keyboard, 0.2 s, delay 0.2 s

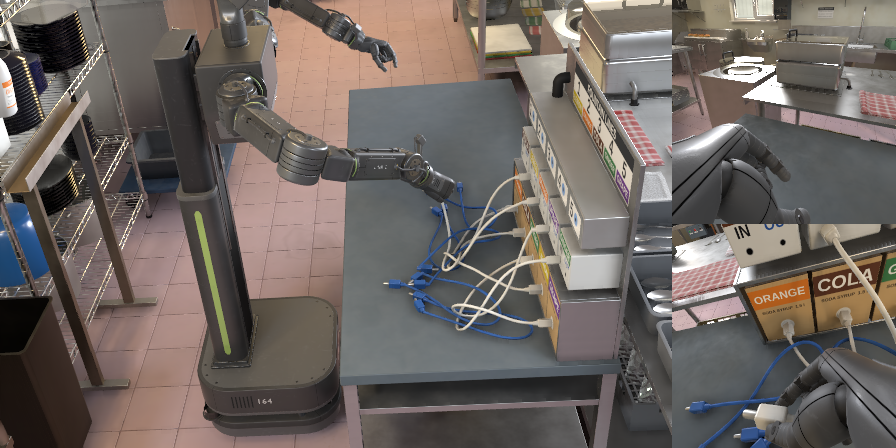R 174 1054 1724, 2 64 77, 88 36 -32, 4, tips 11 28 104, 13 51 106, 5 38 53, -8 35 47, -18 35 43. L 81 950 2282, 41 76 -50, -78 0 -63, 17, tips 13 -19 104, 13 -60 105, 5 -37 62, -8 -34 56, -18 -33 50. Base. Camera 1178, -5 55 83, 100 9 0

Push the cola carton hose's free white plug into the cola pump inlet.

R> d6 r7 i1 e6 j2 x4
